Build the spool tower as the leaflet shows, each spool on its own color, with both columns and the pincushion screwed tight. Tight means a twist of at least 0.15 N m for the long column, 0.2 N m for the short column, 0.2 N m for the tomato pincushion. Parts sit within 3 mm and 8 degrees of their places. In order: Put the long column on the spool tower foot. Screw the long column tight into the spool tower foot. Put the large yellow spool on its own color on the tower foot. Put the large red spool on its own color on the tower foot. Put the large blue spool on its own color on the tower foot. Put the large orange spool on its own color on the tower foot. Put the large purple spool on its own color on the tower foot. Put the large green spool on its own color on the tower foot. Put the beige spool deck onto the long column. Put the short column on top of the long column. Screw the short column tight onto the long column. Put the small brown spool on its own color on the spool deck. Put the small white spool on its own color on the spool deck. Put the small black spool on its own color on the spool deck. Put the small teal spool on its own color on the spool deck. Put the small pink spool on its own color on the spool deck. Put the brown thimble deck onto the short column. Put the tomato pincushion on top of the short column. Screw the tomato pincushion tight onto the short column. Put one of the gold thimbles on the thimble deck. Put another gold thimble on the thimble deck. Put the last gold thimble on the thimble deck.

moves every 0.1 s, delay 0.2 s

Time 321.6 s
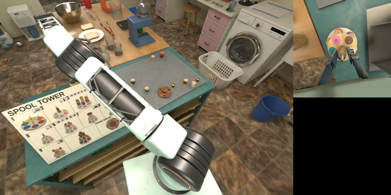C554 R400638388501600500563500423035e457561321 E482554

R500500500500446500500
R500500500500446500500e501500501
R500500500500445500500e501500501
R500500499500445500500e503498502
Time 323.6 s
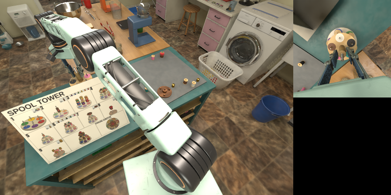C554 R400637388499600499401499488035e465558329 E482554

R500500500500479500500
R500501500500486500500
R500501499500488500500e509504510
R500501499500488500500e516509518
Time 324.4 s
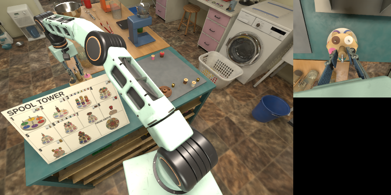C554 R400638388500600499435499424035e471562336 E482554

R500501500500541500500
R500501500500549500500
R500501501500553500500
R500502501500554500500
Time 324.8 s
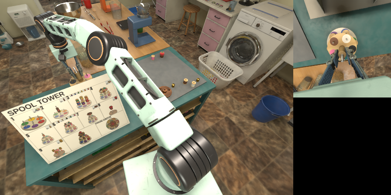C554 R400637388500600499414499448026e471562337 E482554

R500502501500554500500
R500502500500555500500
R500502500500554500500
R500502500500553499500
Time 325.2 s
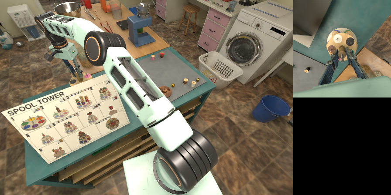C554 R400637388499600499404499527026e470560335 E482554

R500502500500554499500
R501502500500555499500
R501502500500554500500
R501502500500554500500
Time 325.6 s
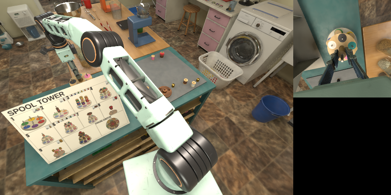C554 R400637388499600500455499589026e469559333 E482554

R501502500500554499500
R501502500500555499500
R501502500500554500500
R500502500500554500500
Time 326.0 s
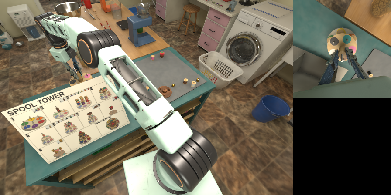C554 R400638388499600501536499593026e467558331 E482554

R500502500500555499500
R501501500500555499500
R501501500500555500500
R501501500500554500500
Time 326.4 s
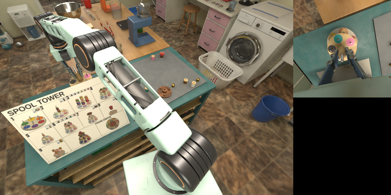C554 R400638388500600501593499537026e465558330 E482554

R501501500500555500500
R501501500500555500500
R501501500500554500500
R501501500500555499500e498501499
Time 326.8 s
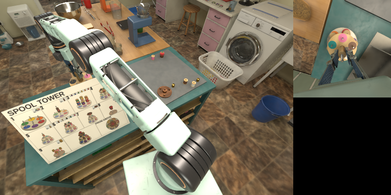C554 R400638388500600500585500447026e463558328 E482554

R501502500500554499500e498502499
R501502500500555500500
R500502500500554500500
R500502500500554500500
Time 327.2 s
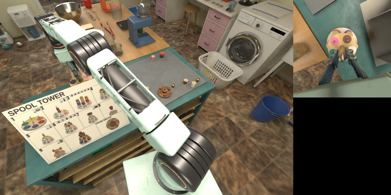C554 R400638388500600500528499404026e462559327 E482554

R500502499500548499500
R500502500500531499500
R500501500500518500500
R501503500500513500500e495501495
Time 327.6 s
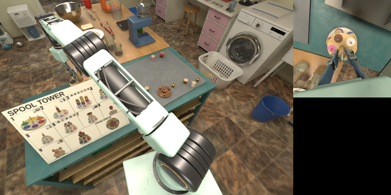C554 R400638388500600499447499415026e461559325 E482554

R501503500499512499500e487508488
R501503500499512499500e482512484
R500502500501509499500e485511486
R500501500e492507492
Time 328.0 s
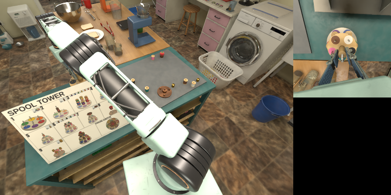C554 R400639388499600498430498428026e456561321 E482554

hold
hold
R500501500500500500515
R500500500500500500509
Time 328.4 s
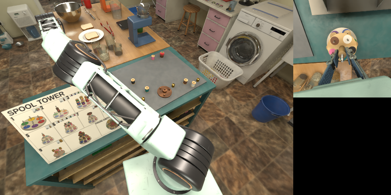C554 R400638388500600499426499433026e455562319 E482554

R500499500500496500500
R500498500500481500500
R500499501500464500500
R499500500500453500500
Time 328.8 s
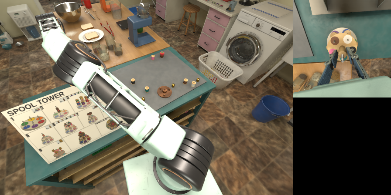C554 R400638388500600499430499428035e455562320 E482554

R499501500500448500500
R500500500500446500500
R500500500500446500500
R500499500500446500500
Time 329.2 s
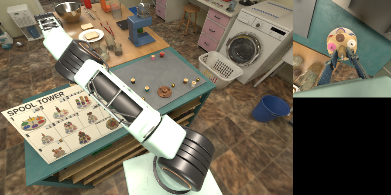C554 R400638388500600499485499401035e456562321 E482554

R500500500500445500500
R500500500500446500500
R500500500500446500500e500497499
R500500500500446500500e500497499
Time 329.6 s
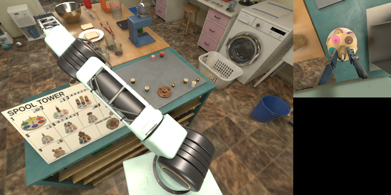C554 R400638388501600500563499422035e457561322 E482554

R500500500500445500500e502497501
R500500500500445500500
R500499500500446500500
R500500500500446500500
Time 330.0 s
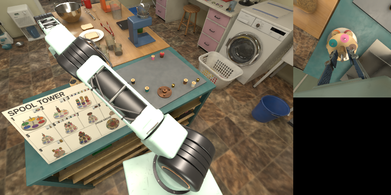C554 R400638388501600501600499494035e458560322 E482554

R501500500500446500500
R500500500500447500500
R500500500500446500500
R500501500500445500500
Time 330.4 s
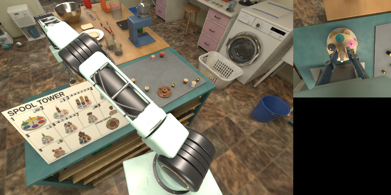C554 R400638388500600501572499570035e460558323 E482554

R500500500500445500500
R500500500500446499500
R500500500500446500500
R500501499500446500500
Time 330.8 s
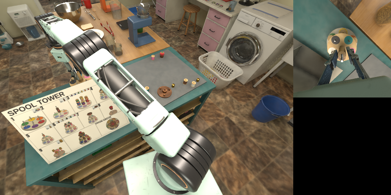C554 R400638388499600501497499600035e462557326 E482554

R501500500500445500500
R500500500500445500500
R500500500500446500500
R500500500500446500500e501502502
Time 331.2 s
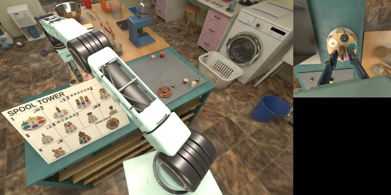C554 R400638388499600500424499565035e464557328 E482554

R499500500500446500500
R499500500500445500500
R500500500500449500500
R501500500500464500500
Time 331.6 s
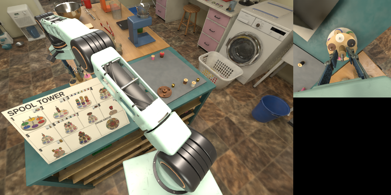C554 R400638388500600499403499477035e465559330 E482554

R500500500500480500500
R500500500500486500500e504501504
R500501499500488500500e511504511
R500501499499488500500e516509518
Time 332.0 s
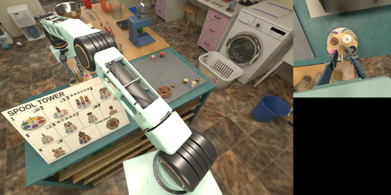C554 R400638388500600499423500436035e465559330 E482554

R500500501500490501480e515511518
R500500502e509506509
R499501499500506500500e502503502
R500500500500524500500
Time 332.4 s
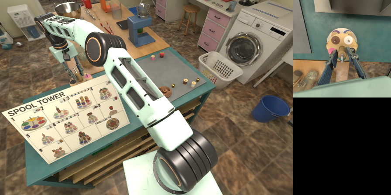C554 R400638388500600499435499424035e471562336 E482554

R500500500500539500500
R500500500500549500500
R500500500500553500500
R500500500500554500500
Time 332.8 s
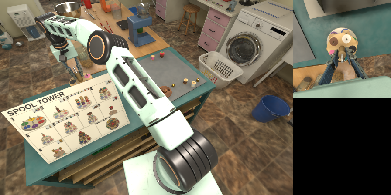C554 R400638388500600499415499448026e471562337 E482554

R500500500500555500500
R500500500500554500500
R500500501500555500500
R500500501500554500500
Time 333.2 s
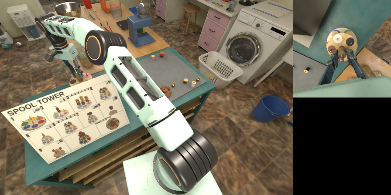C554 R400638388499600500404499527026e471560335 E482554

R500500501500555500500
R500500500500554500500
R500500500500555500500
R500500500500555500500
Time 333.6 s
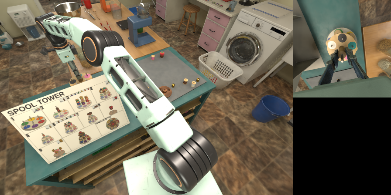C554 R400638388499600500455499589026e469559334 E482554

R500500500500554499500
R500500500500555499500
R500501500500555500500
R500501500500555500500
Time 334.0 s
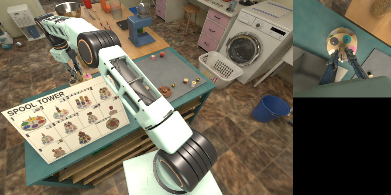C554 R400638388500600501535499594026e467558332 E482554

R500501500500554500500
R501501500500555500500
R501501500500554500500
R501501500500554500500
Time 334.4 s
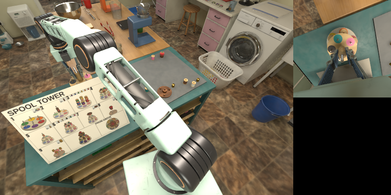C554 R400638388500600500593499536026e465559330 E482554

R501501500500554499500
R500501500500554499500
R500501500500555500500
R500501500500554500500
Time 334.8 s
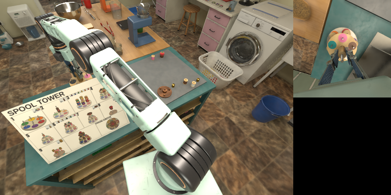C554 R400638388501600500590499456026e463559328 E482554

R500501500500554499500
R500501500500554499500
R501501500500554500500
R501501500500554500500
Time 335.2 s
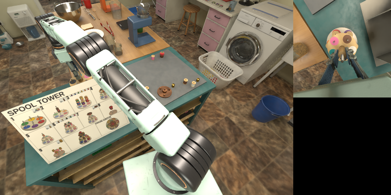C554 R400638388501600499518499402026e461560327 E482554

R500501500500548500500
R500501500500532499500
R500500500500519499500
R500502500500514500500
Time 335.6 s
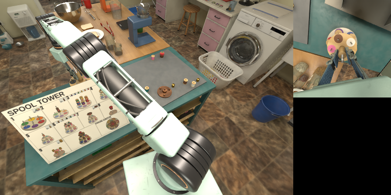C554 R400639388500600499452499412026e461559325 E482554

R501502500500513500500e489504489
R501502500500513500500e481511483
R499500501501509499500e484511486
Re492506494
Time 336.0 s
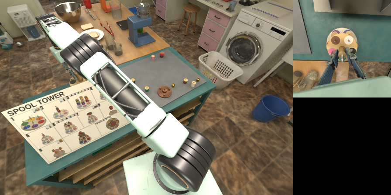C554 R400639388499600498430498428027e456561321 E482554

hold
hold
R500499501500500500514
R500498501500498500508
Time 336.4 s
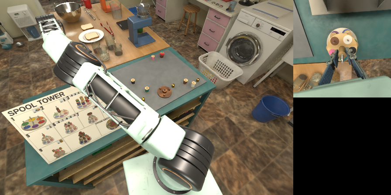C554 R400639388500600499426499432027e454563320 E482554

R500498500500484500500
R500499499500469500500
R499500500500459500500
R500500500500456500500
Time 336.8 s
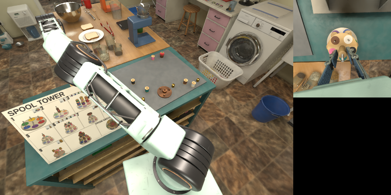C554 R400638388500600499433499425035e455563320 E482554

R500500500500460500500
R500500500500468501480
R500501500500482500500
R500502500500495500500
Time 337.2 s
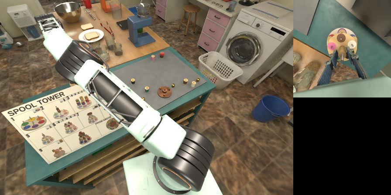C554 R400638388501600499490499401035e456562321 E482554

R500502500500507500500
R500502500500516500500
R500502500500520500500
R500502500500521500500
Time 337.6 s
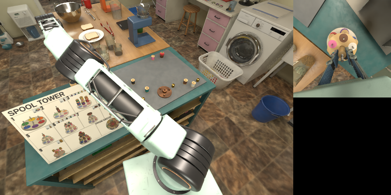C554 R400638388500600499501499400027e456562321 E482554

R500502500500521500500
R500501500500521500500
R500501500500520500500
R500501500500518500500
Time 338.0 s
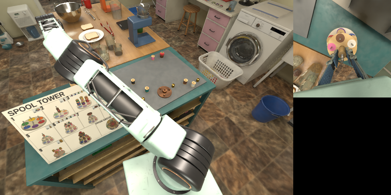C554 R400639388500600499471499404027e455562320 E482554

R500501500500512500500
hold
hold
R500501500500508500500
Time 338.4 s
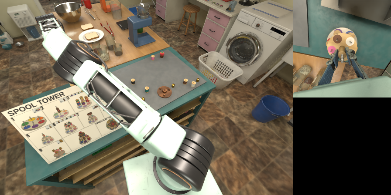C554 R400639388500600499449499414026e455562320 E482554

R500500500500513500500
R500500501500510500500
hold
R500500500
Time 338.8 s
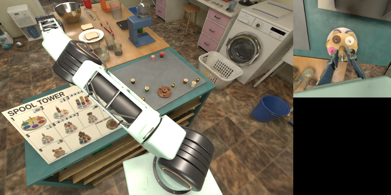C554 R400639388500600499441499420027e455562320 E482554

hold
R500500500500500500514
R500499500500500500508
R500498500500498500500
